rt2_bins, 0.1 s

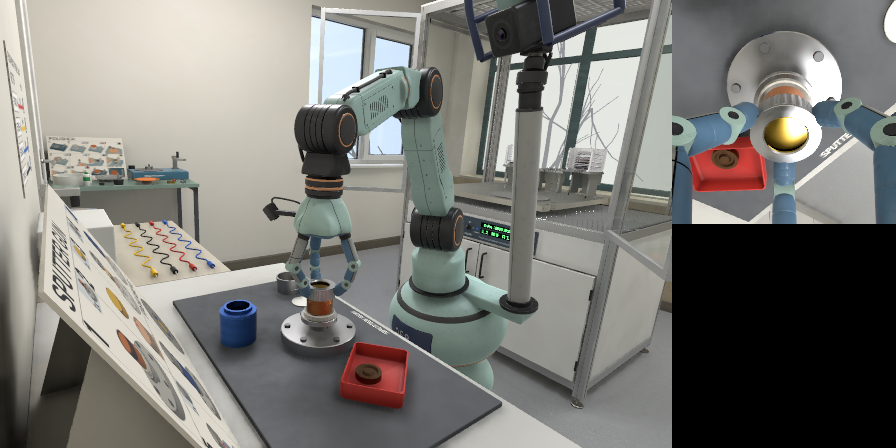R 456 157 104, 0 0 -100, -99 -12 0, 45, tips 0 -29 146, 27 16 146, -27 16 146. Base. Camera 811 653 351, -59 -77 -23, -80 60 5

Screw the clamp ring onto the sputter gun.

0 128 128 128 128 128 119 202 128 128 128 128 128 128 128 128 128 128 128 128
